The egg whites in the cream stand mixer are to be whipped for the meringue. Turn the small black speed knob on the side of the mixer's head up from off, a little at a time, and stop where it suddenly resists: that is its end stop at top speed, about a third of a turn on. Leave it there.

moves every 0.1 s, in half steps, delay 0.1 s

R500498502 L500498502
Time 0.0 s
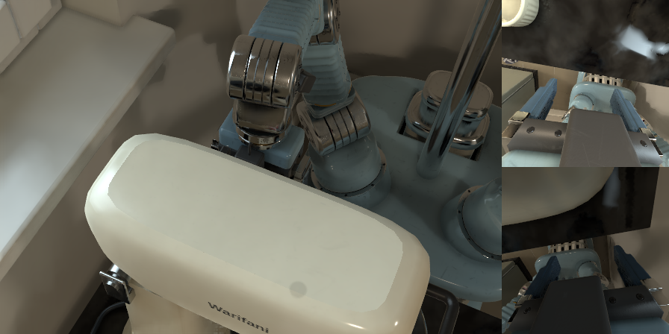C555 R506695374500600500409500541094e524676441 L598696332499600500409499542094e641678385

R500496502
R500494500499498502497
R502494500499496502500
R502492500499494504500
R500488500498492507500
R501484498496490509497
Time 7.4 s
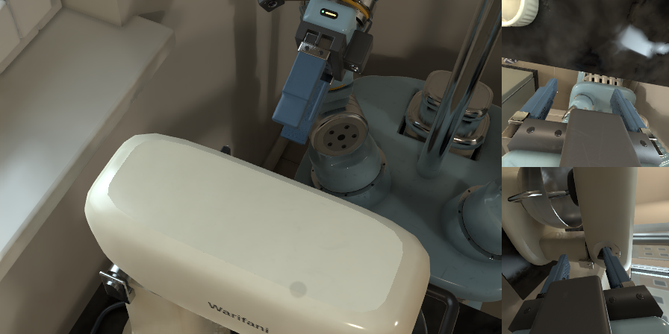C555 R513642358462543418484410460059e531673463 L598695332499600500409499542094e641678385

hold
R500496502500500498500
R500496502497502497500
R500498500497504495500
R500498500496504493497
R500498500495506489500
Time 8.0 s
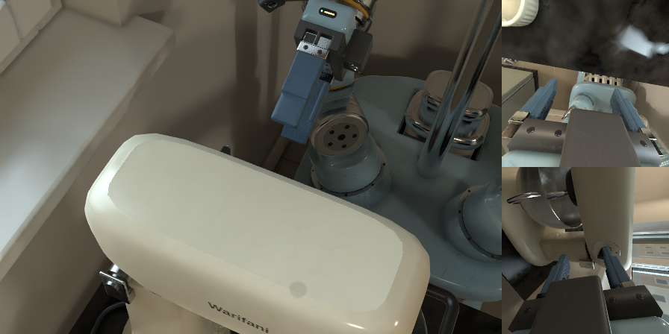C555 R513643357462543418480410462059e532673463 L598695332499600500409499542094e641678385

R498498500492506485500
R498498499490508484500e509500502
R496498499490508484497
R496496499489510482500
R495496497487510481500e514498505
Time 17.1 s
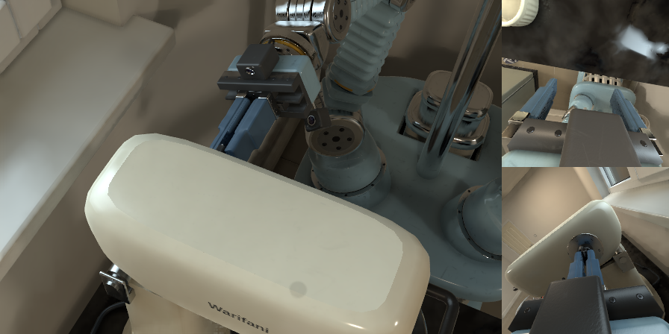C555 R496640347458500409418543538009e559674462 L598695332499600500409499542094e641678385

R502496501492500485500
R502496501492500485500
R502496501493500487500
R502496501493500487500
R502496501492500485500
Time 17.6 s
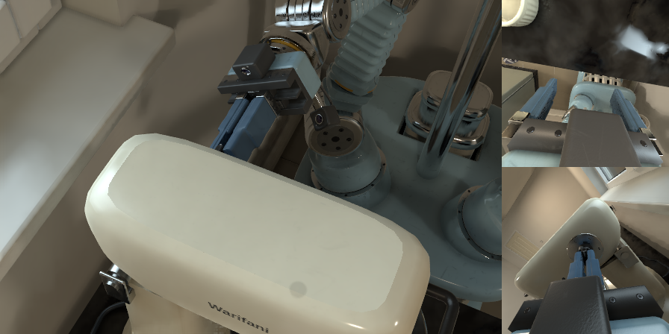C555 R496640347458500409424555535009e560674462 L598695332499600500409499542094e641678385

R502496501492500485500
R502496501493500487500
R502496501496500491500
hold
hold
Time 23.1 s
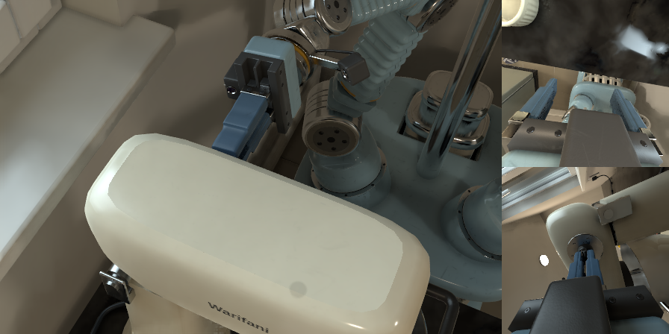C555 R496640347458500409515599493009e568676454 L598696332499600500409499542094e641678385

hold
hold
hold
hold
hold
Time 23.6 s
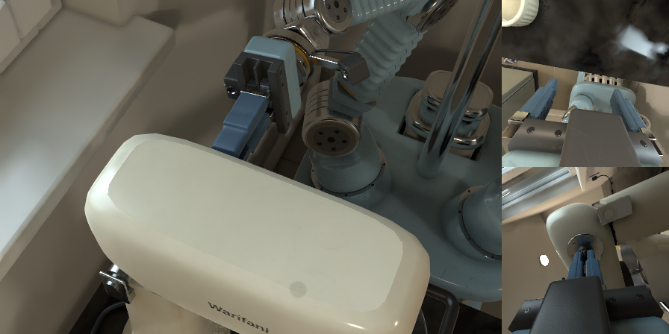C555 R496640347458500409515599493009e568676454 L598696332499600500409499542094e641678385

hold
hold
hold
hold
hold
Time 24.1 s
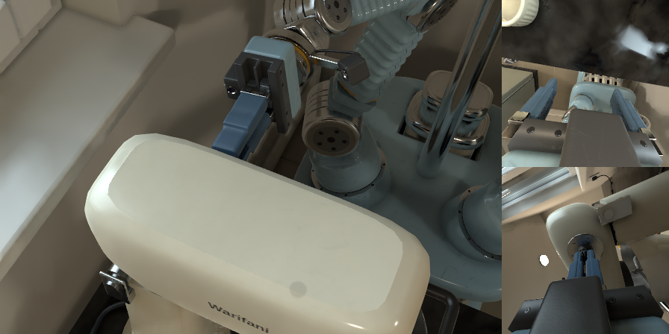C555 R496640347458500409515599493009e568676454 L598696332499600500409499542094e641678385

hold
hold
hold
hold
hold
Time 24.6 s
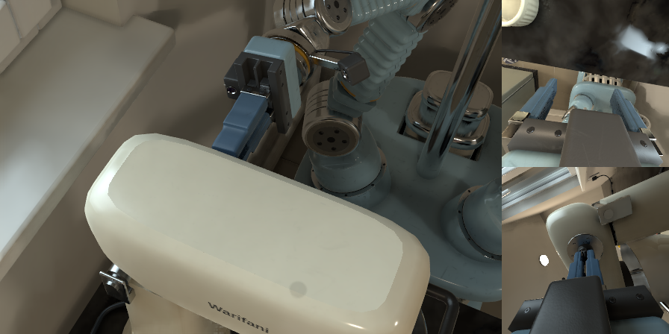C555 R496640347458500409515599493009e568676454 L598696332499600500409499542094e641678385

hold
hold
hold
hold
hold
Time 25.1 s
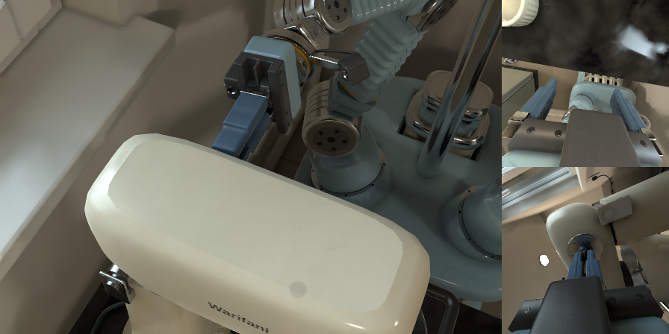C555 R496640347458500409515599493009e568676454 L598696332499600500409499542094e641678385

hold
hold
hold
hold
hold
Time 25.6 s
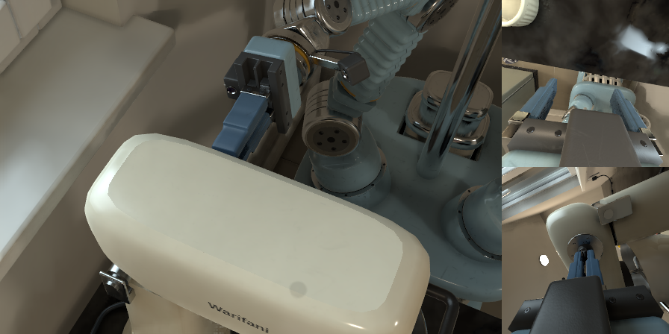C555 R496640347458500409515599493009e568676454 L598696332499600500409499542094e641678385

hold
hold
hold
hold
hold
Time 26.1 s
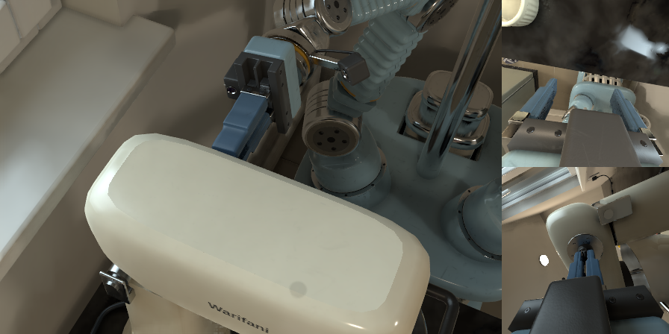C555 R496640347458500409515599493009e568676454 L598696332499600500409499542094e641678385

hold
R500498502499502496500
R500498502496502491500
R500498502495500489500
R500498502495500489500
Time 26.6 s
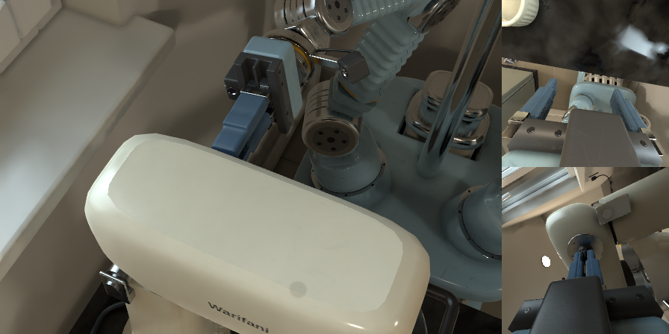C555 R496640347458500409520598491009e569676453 L598696332499600500409499542094e641678385

R500498502495500489500
R500498502495500489500
R500498502495500489500
R500498502495500487500
R500498502495500487500
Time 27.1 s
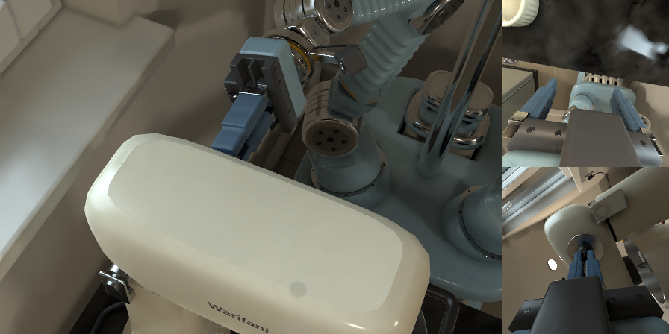C555 R496640347458500409530594486009e570676452 L598695332499600500409499542094e641678385

R500498502495500489500
hold
hold
hold
hold
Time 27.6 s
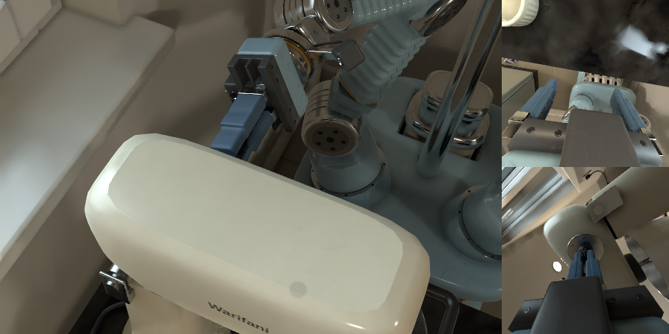C555 R496640347458500409534593484009e570677452 L598695332499600500409499542094e641678385

R500498502500500498500
R500498502499500496500
R500498502499500496500
R500498502499500496500
R500498502499500494500
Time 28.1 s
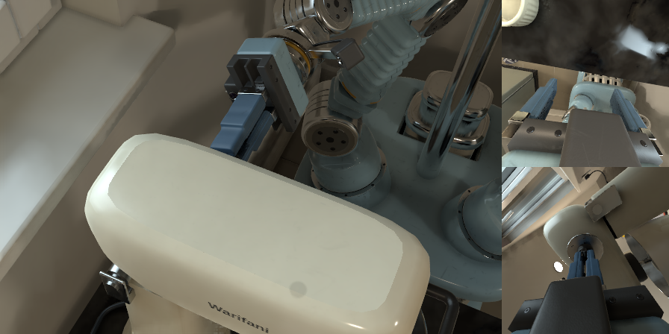C555 R496640347458500409537592483009e570677452 L598695332499600500409499542094e641678385

R500498502497500495500
hold
R501498504499500496500
R500498502499500494500
R500498502499500494500
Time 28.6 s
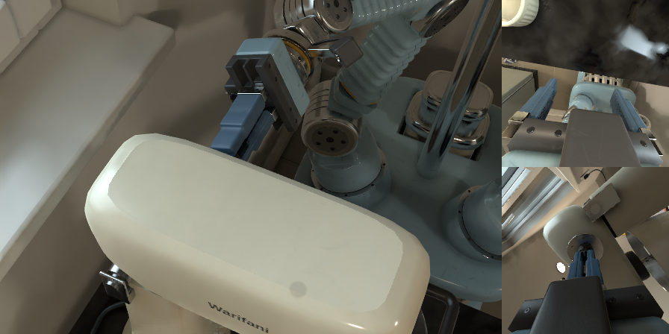C555 R496640347458500409540590481009e570677452 L598696332499600500409499542094e641678385

R500498502499500494500
R500498502499500496500
R500498502499500496500
R500498502499500496500
R499498502499500494500
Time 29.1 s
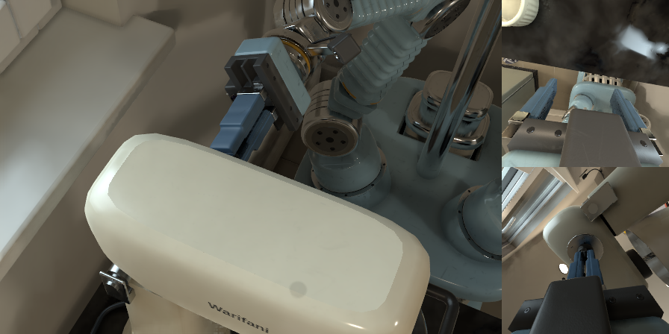C555 R496640347458500409544588480009e571677451 L598695332499600500409499542094e641678385

R499498502499500494500
R499498502497500495500
R500498502500500500500
hold
hold
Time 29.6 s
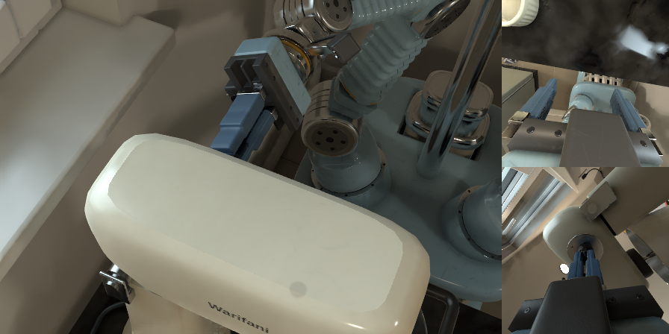C555 R496640347458500409544587480009e571677451 L598695332499600500409499542094e641678385

hold
hold
hold
hold
hold
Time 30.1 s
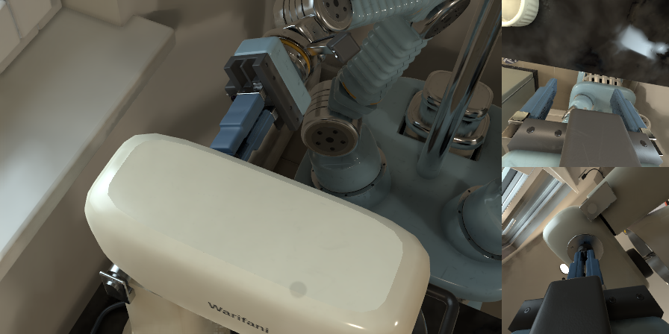C555 R496640347458500409544587480009e571677451 L598696332499600500409499542094e641678385

hold
hold
hold
hold
hold
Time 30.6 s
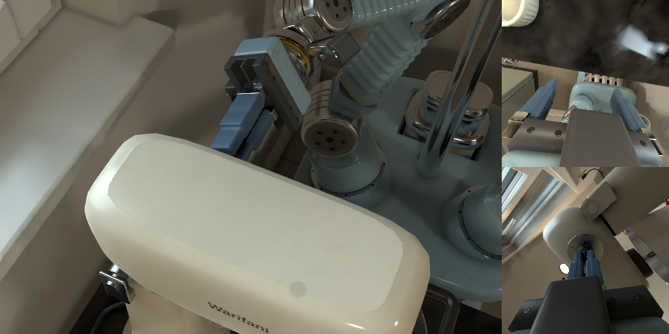C555 R496640347458500409544587480009e571677451 L598696332499600500409499542094e641678385

hold
hold
hold
hold
hold
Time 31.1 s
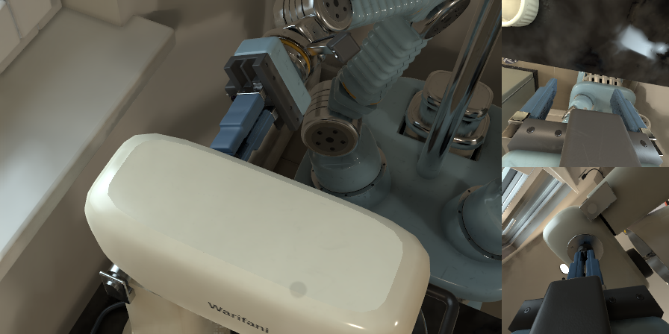C555 R496640347458500409544587480009e571677451 L598696332499600500409499542094e641678385

hold
hold
hold
hold
hold
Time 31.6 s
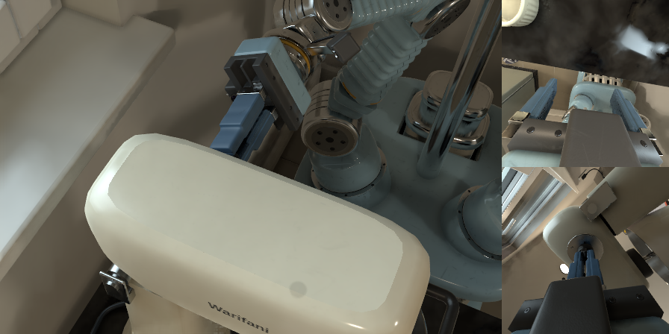C555 R496640347458500409544587480009e571677451 L598695332499600500409499542094e641678385

hold
hold
hold
hold
hold
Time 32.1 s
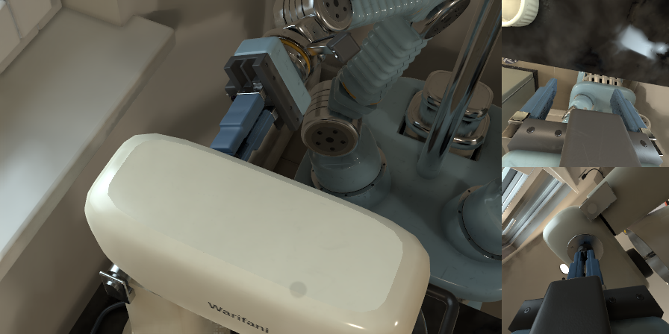C555 R496640347458500409544587480009e571677451 L598696332499600500409499542094e641678385

hold
hold
hold
hold
hold
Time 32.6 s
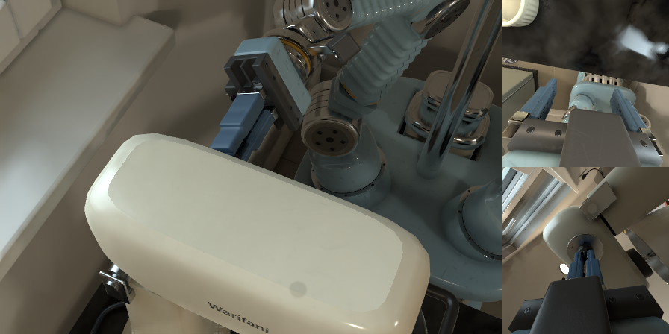C555 R496640347458500409544587480009e571677451 L598696332499600500409499542094e641678385

hold
hold
hold
hold
hold
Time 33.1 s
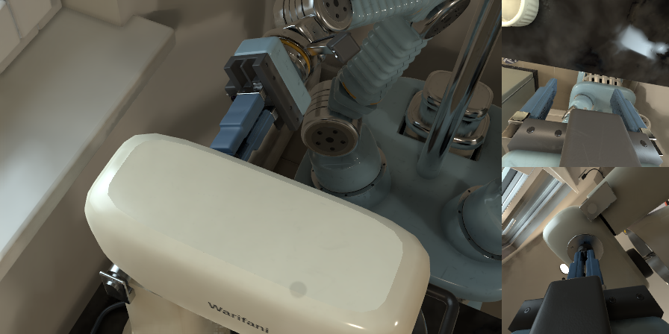C555 R496640347458500409544587480009e571677451 L598696332499600500409499542094e641678385

R500498502500500500521
hold
hold
hold
R499496504500500500506
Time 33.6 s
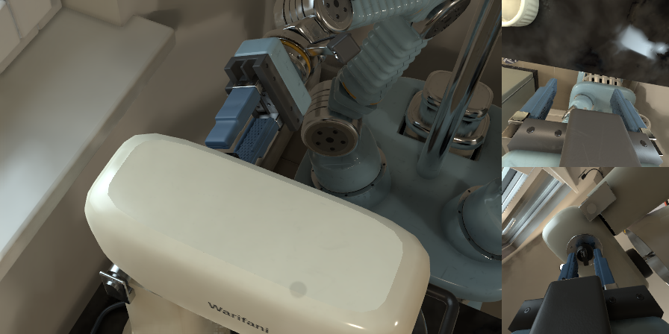C555 R496640347458500409544587480030e571677451 L598696332499600500409499542094e641678385

R501496506
R504496507500500500507
R505498513
R507498519500500500508
R510498522
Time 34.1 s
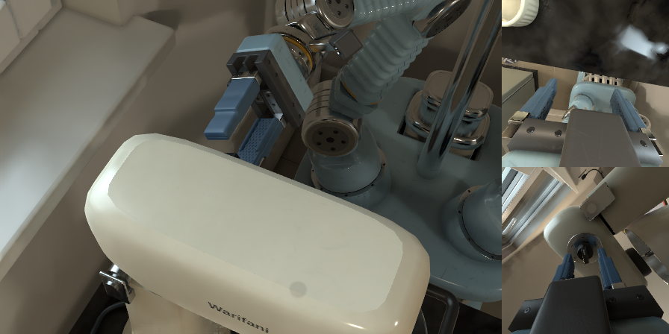C555 R497640350458500409544587480051e572677453 L598696332499600500409499542094e641678385

R511496526500500500507
R513494528
R511490530500500500507
R512486532e508504523
R514480534500500500507e503502528
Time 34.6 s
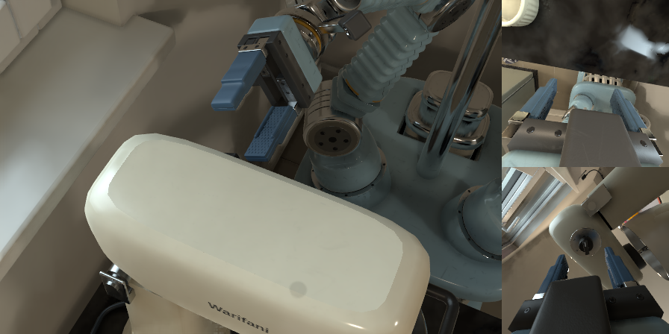C555 R500639357458500409544587480065e575678458 L598696332499600500409499542094e641678385

R514478534e504502524
R512478532500500498508e503502520
R511478528
R511478526500500500507
R512480522
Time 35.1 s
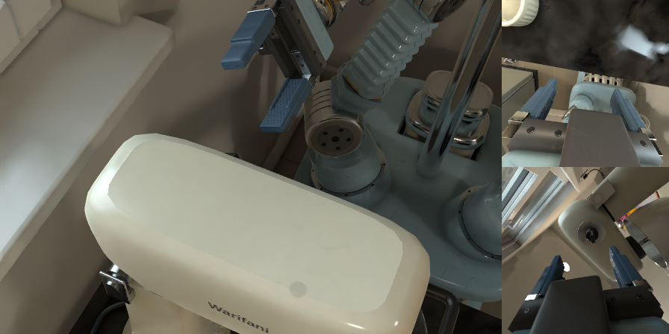C555 R503634364458500409545587480087e576679462 L598696332499600500409499542094e641678385

R509482520500500500507e500500510
R505486513e498500511
R502490510e497500505
R501494504
hold
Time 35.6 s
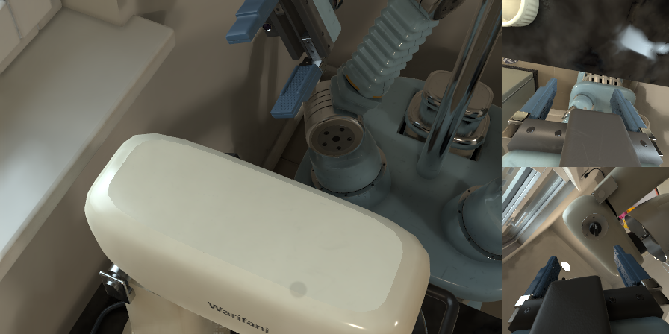C555 R505631367458500409545587480094e576679464 L598696332499600500409499542094e641678385

hold
hold
hold
hold
hold
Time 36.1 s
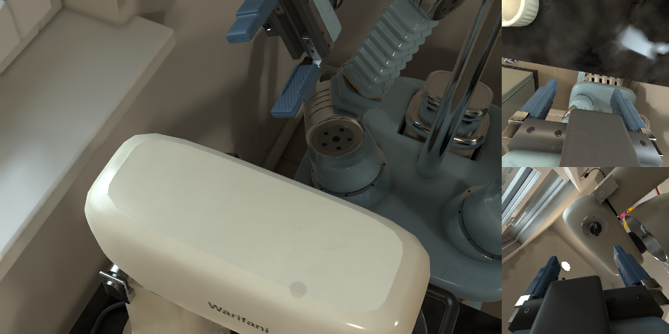C555 R505631367458500409545587480094e576679464 L598696332499600500409499542094e641678385

hold
hold
hold
hold
hold
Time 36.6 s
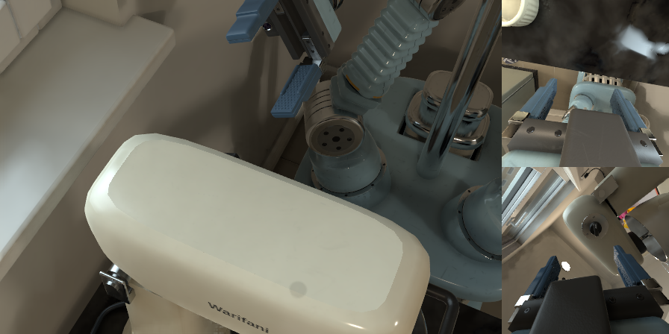C555 R505631367458500409545587480094e576679464 L598696332499600500409499542094e641678385

hold
hold
hold
hold
hold
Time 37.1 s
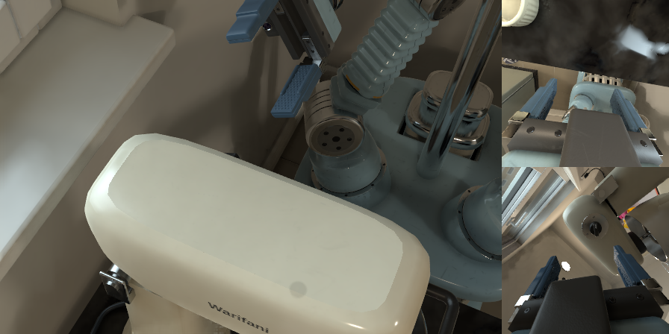C555 R505631367458500409545587480094e576679464 L598696332499600500409499542094e641678385

hold
hold
hold
hold
hold
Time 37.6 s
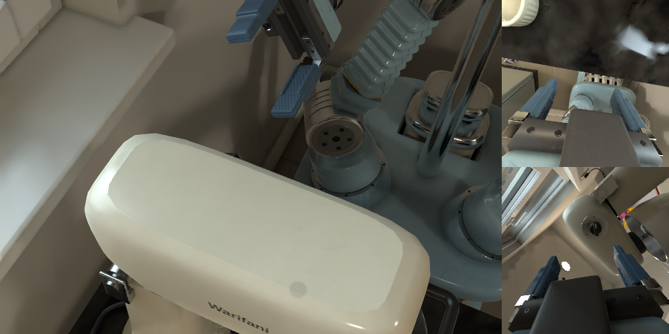C555 R505631367458500409545587480094e576679464 L598696332499600500409499542094e641678385

hold
hold
hold
hold
hold
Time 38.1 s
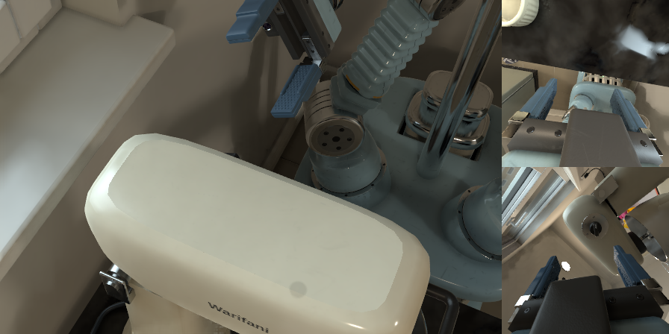C555 R505631367458500409545587480094e576679464 L598696332499600500409499542094e641678385

done
